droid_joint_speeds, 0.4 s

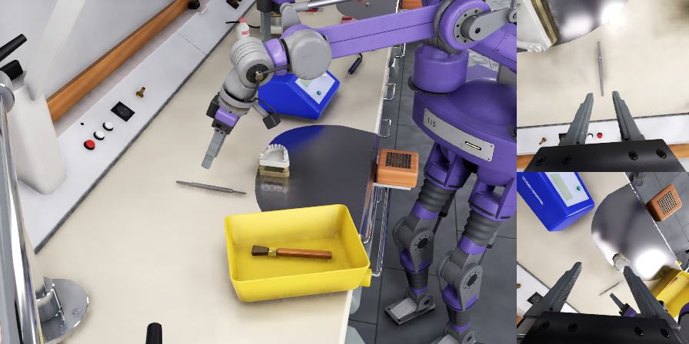R joints -4 20 86 0 86 4, 537 -140 241, 0 0 -100, 0 100 0, 80. L joints -14 58 90 13 66 -35, 748 -65 87, 29 -29 -91, 72 69 0, 36. Torso joints 332. Camera 1113 800 682, -40 -72 -56, -86 50 -3

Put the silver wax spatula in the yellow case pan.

[0.00, 0.00, 0.00, 0.00, 0.00, 0.00, 0.00, -0.02, 0.08, 0.19, 0.02, -0.01, 0.00, 0.55, 0.000]
